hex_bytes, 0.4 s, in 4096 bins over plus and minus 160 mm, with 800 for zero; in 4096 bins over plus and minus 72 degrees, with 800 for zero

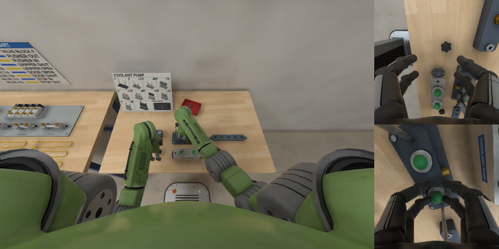R -20 787 368, 0 100 0, -34 0 -94, 19, tips 18 -17 147, 18 17 146, -18 19 147, -18 -18 147. L -173 710 232, 0 100 0, 0 0 100, 74, tips 19 45 147, 18 -45 147, -18 -45 146, -18 45 147. Base. Head 0 60. Camera 851, 0 87 50, 100 0 0

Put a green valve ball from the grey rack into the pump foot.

7F67FA822800800800D9580080080080080080080080080080080080080080080080080080068C800800800800800800800800800800800800800800800800800
